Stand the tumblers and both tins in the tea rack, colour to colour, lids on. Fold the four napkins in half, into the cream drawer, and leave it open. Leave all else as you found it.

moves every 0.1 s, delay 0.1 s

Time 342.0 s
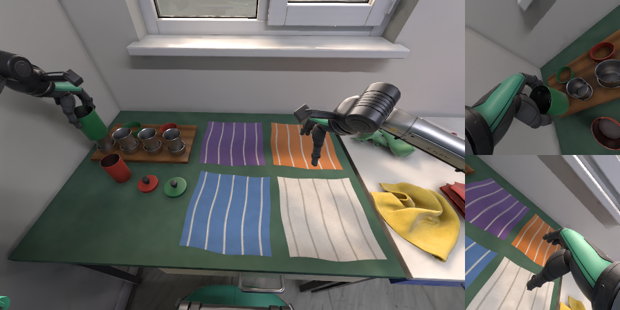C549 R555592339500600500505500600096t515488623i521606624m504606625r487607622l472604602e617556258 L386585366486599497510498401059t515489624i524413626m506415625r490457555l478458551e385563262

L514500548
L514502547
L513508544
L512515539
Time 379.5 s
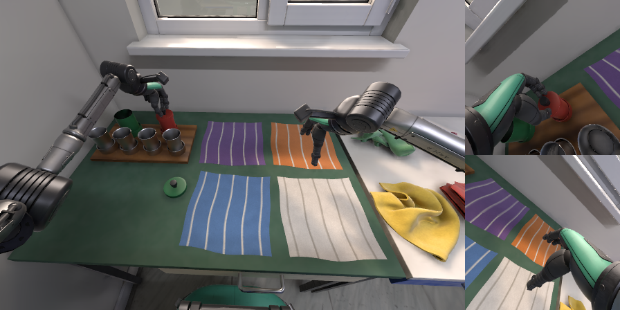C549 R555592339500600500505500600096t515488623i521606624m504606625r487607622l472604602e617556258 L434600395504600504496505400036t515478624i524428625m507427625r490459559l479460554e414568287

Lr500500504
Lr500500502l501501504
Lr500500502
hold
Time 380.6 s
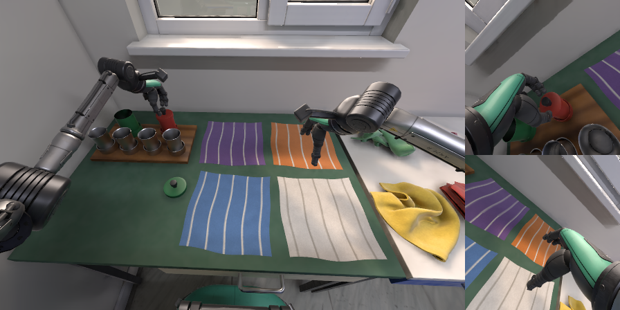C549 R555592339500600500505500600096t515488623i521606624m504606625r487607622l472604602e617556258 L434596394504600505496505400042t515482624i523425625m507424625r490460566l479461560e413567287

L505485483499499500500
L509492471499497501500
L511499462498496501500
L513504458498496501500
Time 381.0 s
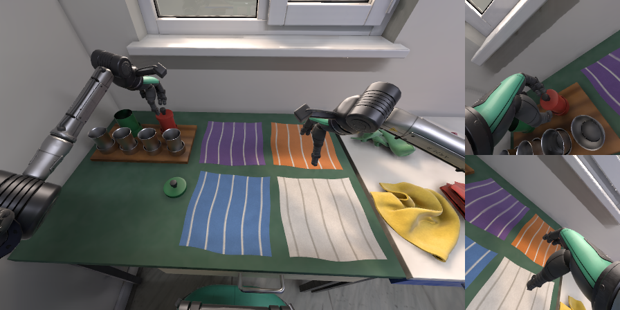C549 R555592339500600500505500600096t515488623i521606624m504606625r487607622l472604602e617556258 L437592386503600504498504400042t515482624i523425625m507424625r490460566l479461560e410569284

L513506456498496500500
L513506455498496500500
L513504455498497501500
L513504456497497501500
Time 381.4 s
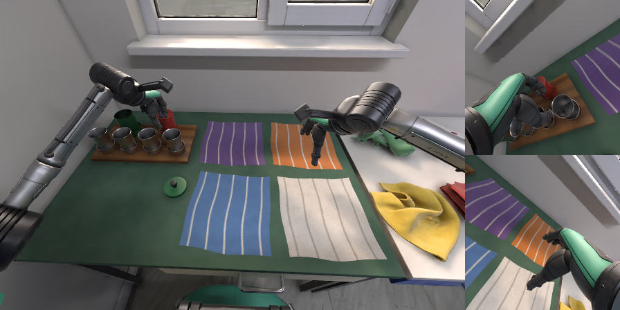C549 R555592339500600500505500600096t515488623i521606624m504606625r487607622l472604602e617556258 L442594369502600503504503400042t515482624i523425625m507424625r490460566l479461560e403575274

L514505455497496501500
L513508454498496501500
L513513454498497500500e487504476
L512517456
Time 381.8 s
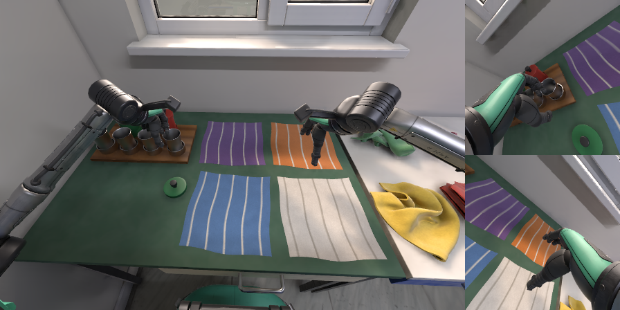C549 R555592339500600500505500600096t515488623i521606624m504606625r487607622l472604602e617556258 L447596351500600501509501400042t515482624i523425625m507424625r490460566l479461560e398579265

L511521458
L509525461
L508526469499500500500
L506527477
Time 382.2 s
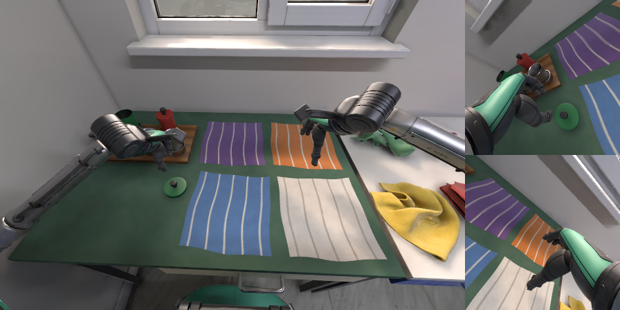C549 R555592339500600500505500600096t515488623i521606624m504606625r487607622l472604602e617556258 L451605334501600500510500400042t515482624i523425625m507424625r490460566l479461560e393580254

L504525488
L501523495
L500518499
L500512499
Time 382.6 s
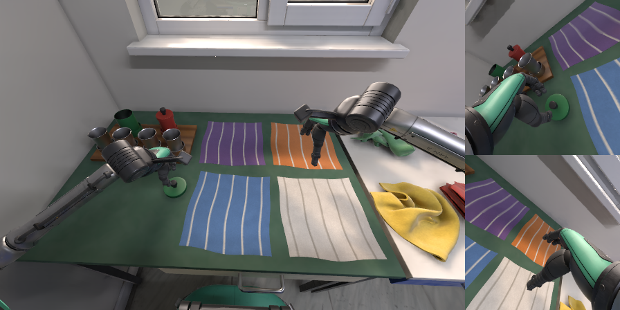C549 R555592339500600500505500600096t515488623i521606624m504606625r487607622l472604602e617556258 L452615330500600500510500400042t515482624i523425625m507424625r490460566l479461560e392582248

L500505500
hold
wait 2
L500504499t500498500m499501500
L500509499t500493500i500502500m499503500r500500499l500499499
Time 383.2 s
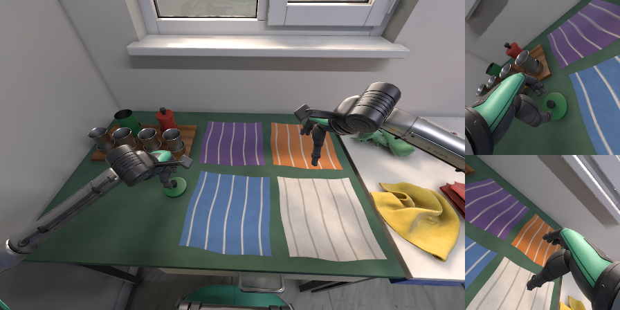C549 R555592339500600500505500600096t515488623i521606624m504606625r487607622l472604602e617556258 L452617330500600500510500400042t515482624i523425625m507424625r490460566l479461560e392582247

L499514498t500499500i500500501m500501500r500500501l500499500
L499515499t500493499i500504500m500503499r500500499l500500499
L499513499t500502500i500501500m500500501r500500501l500500501
L500509499t500502501m500500501
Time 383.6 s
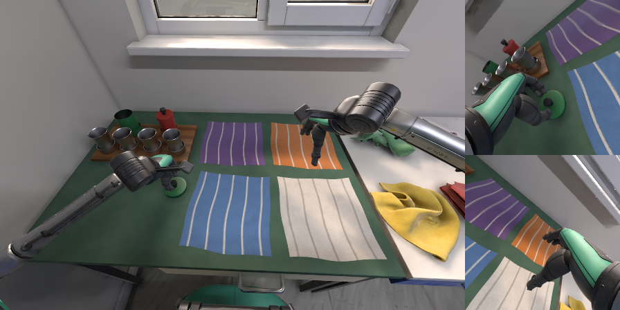C549 R555592339500600500505500600096t515488623i521606624m504606625r487607622l472604602e617556258 L452621329500600500510500400036t515477624i523426626m506427625r490460566l479461559e393583245

L500504499
L500501500
hold
hold
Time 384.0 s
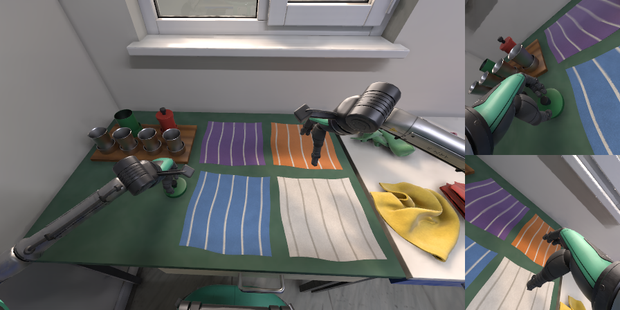C549 R555592339500600500505500600096t515488623i521606624m504606625r487607622l472604602e617556258 L452624329500600500510500400038t515479625i523427625m506427626r490460566l479461560e393583245

Lt500494500i500505500m500506500
hold
Lt500494500i500505500m500506500
Lt500495500i500505500m500506500
L500500500t500495500i500505500m500506500
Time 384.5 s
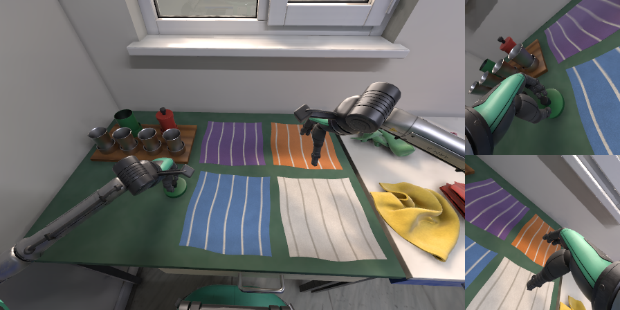C549 R555592339500600500505500600096t515488623i521606624m504606625r487607622l472604602e617556258 L452624329500600500510500400025t515473625i523433625m506433626r490460566l479461560e393583245

Lt500495500i500505500m500506500
Lt500495500i500505500m500506500
Lt500500499i501500500m500506500
Lt500493498i500503499m500504498r500500499l500500499
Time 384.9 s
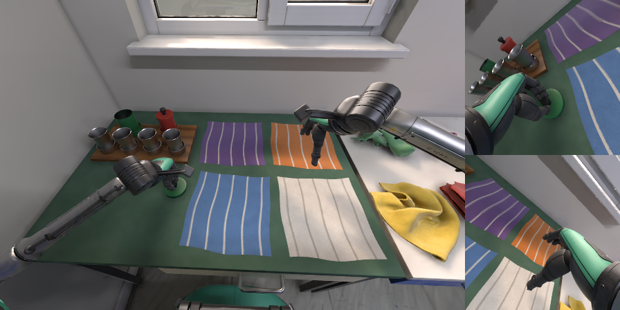C549 R555592339500600500505500600096t515488623i521606624m504606625r487607622l472604602e617556258 L452624329500600500510500400016t515470625i524437626m506440627r490460566l479461560e393583245

Lt502481493i499508497m500507495r500500497l500500497
Lt502476491i498511496m499509494l501500497
Lt502478492r500500497
Lr500500497l501499498
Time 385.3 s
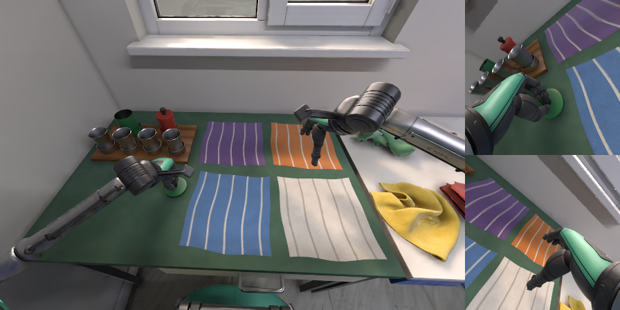C549 R555592339500600500505500600096t515488623i521606624m504606625r487607622l472604602e617556258 L452624329500600500510500400012t515467624i524437625m506442624r490460564l479461557e393583245

L500499500i498512496m500508497r500500497l501500498
L500493500r500500497l500500498
L500486500r500500497l500500498
L500477500
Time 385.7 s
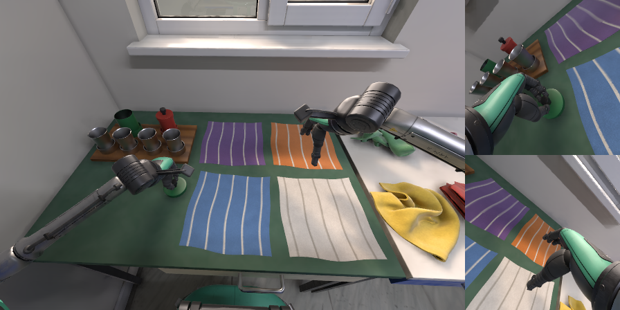C549 R555592339500600500505500600096t515488623i521606624m504606625r487607622l472604602e617556258 L452622329500600500510500400012t515467624i524437625m506442625r490460560l479460554e393583245

L500471500r500499497l500499498
L496464504
L492459508e494488515
L484461516501500500500r499499499l500499498
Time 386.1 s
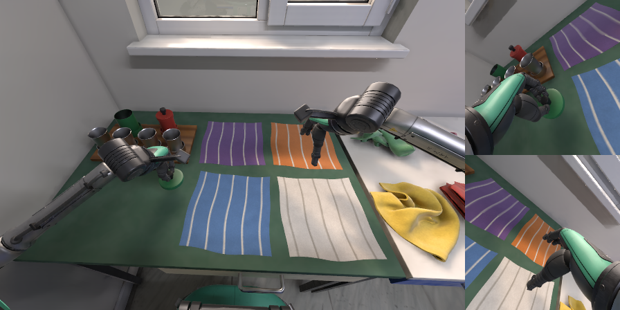C549 R555592339500600500505500600096t515488623i521606624m504606625r487607622l472604602e617556258 L450608331501600500510500401012t515467624i524437625m506442625r490459557l479459552e391580249

L477466522
L472470527501500499500
L471472530502500499500r500498499
L471475531502500499500
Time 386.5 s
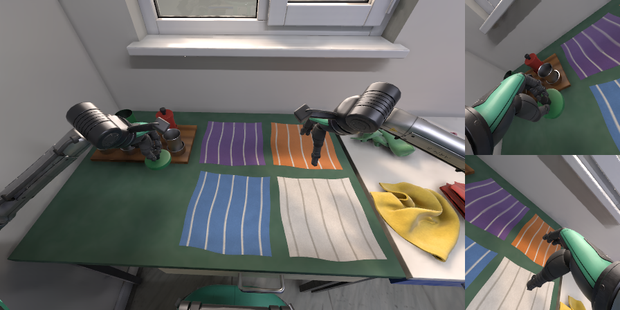C549 R555592339500600500505500600096t515488623i521606624m504606625r487607622l472604602e617556258 L442597339501600501510501400012t515467624i524437625m506442625r490458556l478458551e389576253

L471479532t503477491i497513495m500509496
L468487532501500500500t503478492i497513496m500508496
L464495532t503475491i497514495m500509496
L461499533t504473489i497516494m499511495
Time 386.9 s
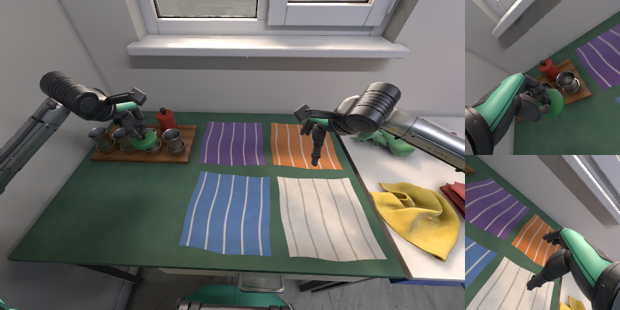C549 R555592339500600500505500600096t515488623i521606624m504606625r487607622l472604602e617556258 L427590354502600503510502400012t515466624i524437625m506442625r490457556l478458551e389571259

L461499535t504472488i497517494
L462499536
L463501535
L463501535
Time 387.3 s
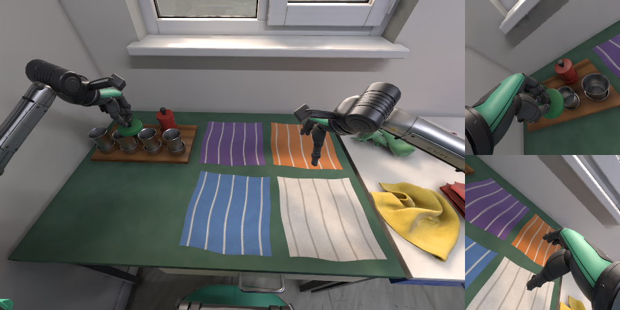C549 R555592339500600500505500600096t515488623i521606624m504606625r487607622l472604602e617556258 L414589367502600502510502400011t515466624i523437626m505443625r490457556l478458551e390570264

L465500535
L470501539
L475502542t503473488i498518493
L481502542
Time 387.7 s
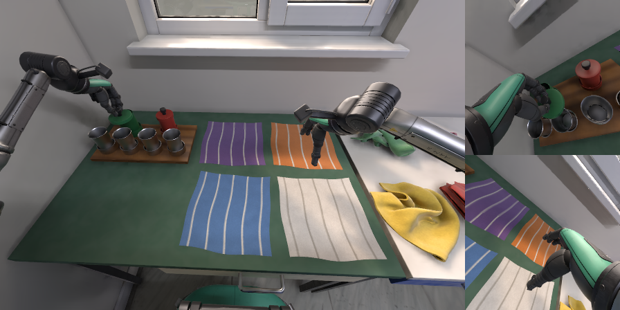C549 R555592339500600500505500600096t515488623i521606624m504606625r487607622l472604602e617556258 L401590382502600502510502400011t516466624i523436626m505443624r490457556l478458551e395566274

L486501539
L491505528
L494510517
L497513507
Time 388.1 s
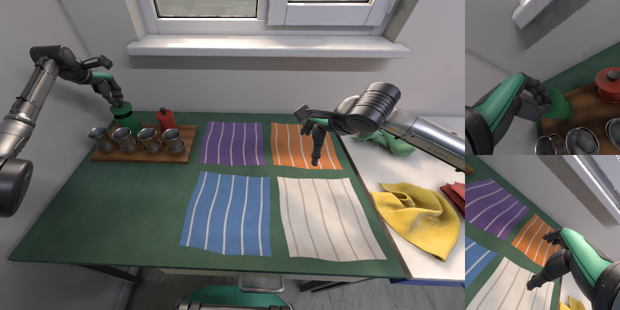C549 R555592339500600500505500600096t515488623i521606624m504606625r487607622l472604602e617556257 L395591395502600502510502400010t516465624i524437625m505444624r490457556l478458551e405558287

L498510502
L500506500t501480493i497515495m501505498
L500502500t500482493m501504498
hold
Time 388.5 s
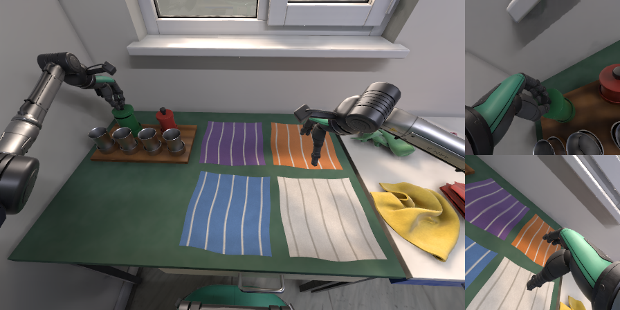C549 R555592339500600500505500600096t515488623i521606624m504606625r487607622l472604602e617556258 L394595396502600503510503401011t515466624i525437626m506444624r490457556l478458551e407558288

hold
hold
L498502498
L496504496
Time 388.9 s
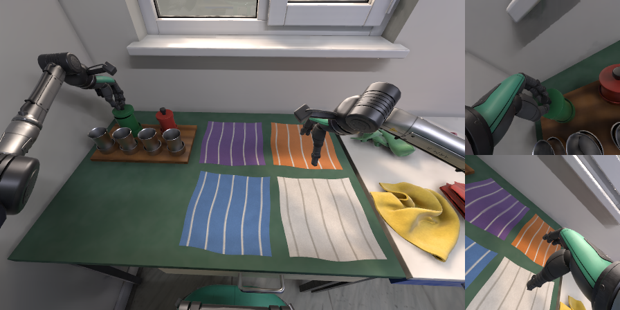C549 R555592339500600500505500600096t515488623i521606624m504606625r487607622l472604602e617556258 L394595396501600503510503401011t515466623i525437626m506443625r490457556l478458551e407558288

L497504497
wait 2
L500499500
hold
L500500500
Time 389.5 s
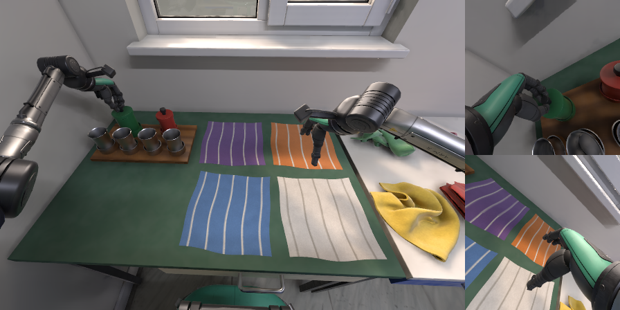C549 R555592339500600500505500600096t515488623i521606624m504606625r487607622l472604602e617556258 L393596396501600503510503401011t515466623i525437626m506443625r490457556l478458551e406559287

L500501500
L500503500
L500503500
L500503500
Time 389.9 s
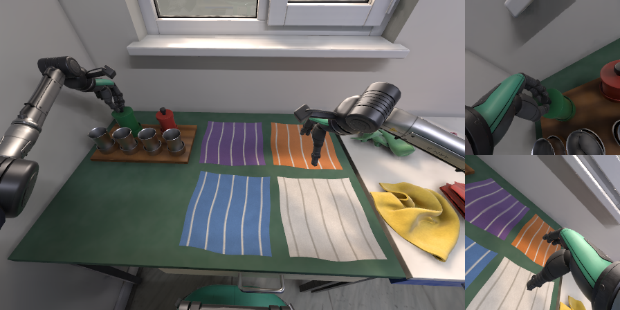C549 R555592339500600500505500600096t515488623i521606624m504606625r487607622l472604602e617556258 L393597396502600503510503401011t515466623i525437626m506443625r490457556l478458551e406559288

L500503499
L500503499
L500503499
L500504500
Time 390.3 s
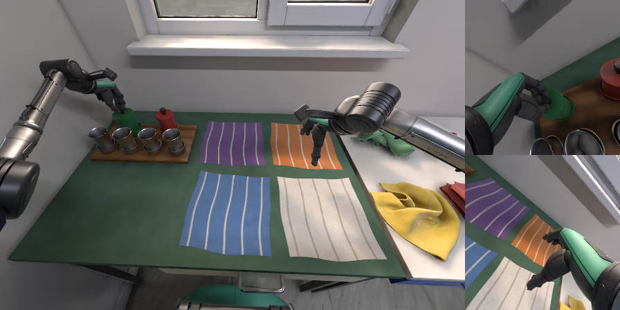C549 R555592339500600500505500600096t515488623i521606624m504606625r487607622l472604602e617556258 L393599396502600503510503401011t515466623i525437626m506443625r490457556l478458551e406560287

L501505500
L500504500t502482494i497516494m500504498
L500506499t502479492i497517493m500506498
L500507499t503476490i496518492m500507497
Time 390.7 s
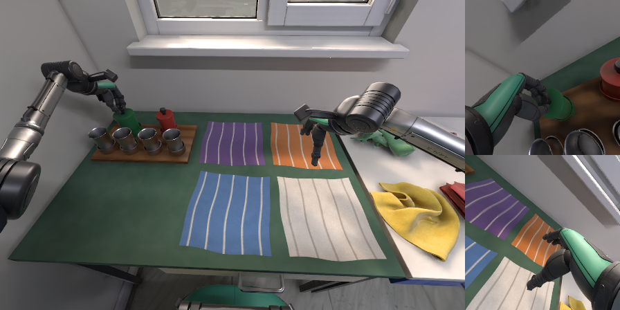C549 R555592339500600500505500600096t515488623i521606624m504606625r487607622l472604602e617556258 L393599396502600504510504401011t515466624i525437625m506443624r490457556l478458551e407560288

L500508500t503473488i496519492m500508496
L500500500t503473489m500508497
hold
L500501500500500500500m499507497
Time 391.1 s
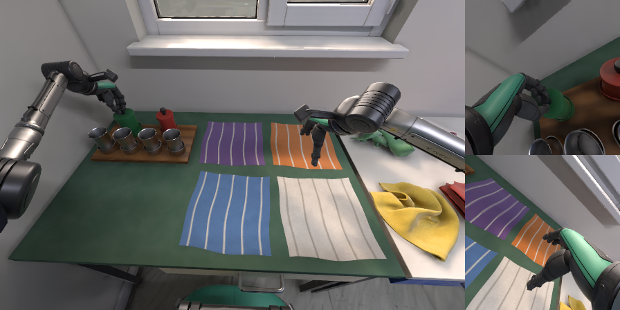C549 R555592339500600500505500600096t515488623i521606624m504606625r487607622l472604602e617556258 L393599396502600503510503401010t515466624i525437625m506444624r490457556l478458551e407560288

hold
hold
hold
L499502500t503480492i496517494m501504498
L499504499t503481493m501503499
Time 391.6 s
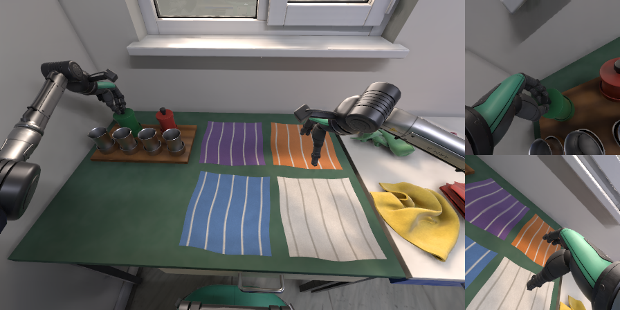C549 R555592339500600500505500600096t515488623i521606624m504606625r487607622l472604602e617556258 L393599396502600504510504401010t514465624i525437625m505444624r490457556l478458551e406560287

L500507499t504478491i496518493m500505498
L500508499t504475489i497520492m500507497
L500509500t504474489i497521492m500508497
L499510500
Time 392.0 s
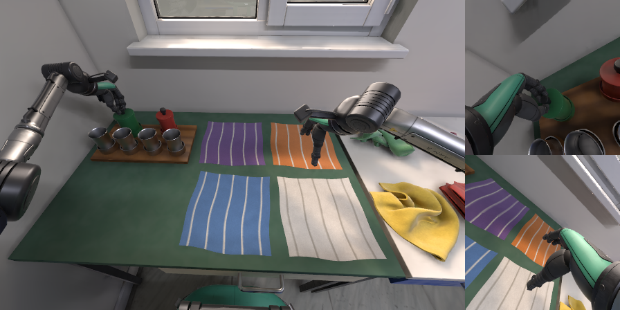C549 R554592340500600500505500600096t515488623i521606624m504606625r487607622l472604602e617556258 L393600396501600505510505401010t515465623i525437625m506443624r490457556l478458551e406561287

Lm500507497
L500511499
L500511499
hold
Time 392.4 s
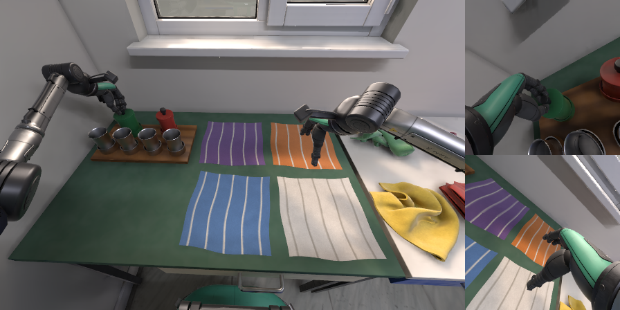C549 R554592340500600500505500600096t515488623i521606624m504606625r487607622l472604602e617556258 L393600396502600505510505401010t515465623i525437625m506444624r490457556l478458551e406561287

hold
L500512500
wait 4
L499503500499500500500
L499504499498500500500
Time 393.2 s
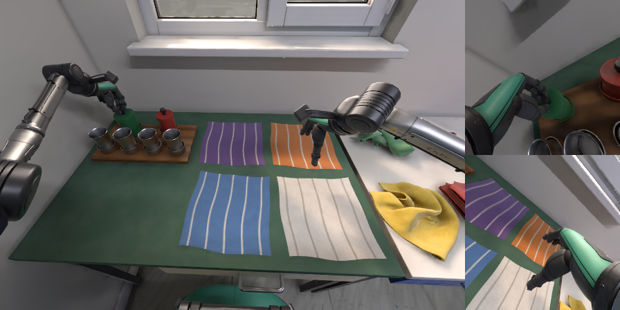C549 R554592340500600500505500600096t515488623i521606624m504606625r487607622l472604602e617556258 L393600396502600505510505401010t515465623i525437625m506444624r490457556l478458551e406561288

L500501499t505474489i495522491m500506498
L500498499
L499496500
L499494501
